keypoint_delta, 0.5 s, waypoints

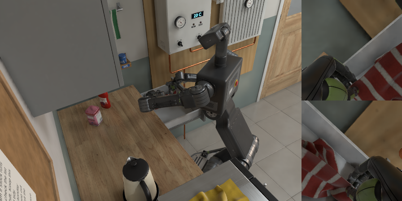R 71 1164 1545, 5 100 1, -49 1 87, 0, tips 16 45 122, 21 58 125, 4 57 125, -13 53 122, -27 55 109. L -97 1164 1456, -22 94 27, 42 34 -84, 0, tips 17 -43 123, 21 -57 126, 3 -55 125, -13 -50 122, -28 -52 110. Base. Camera 2002, -6 62 78, 100 9 0

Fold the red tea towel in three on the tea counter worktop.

R500502504500500500500500500t502511495i499490496m500496498r500500500l500500500 L498502502500500500500500500t500484493i499511496m501505497r500500500l500499500 B500500500
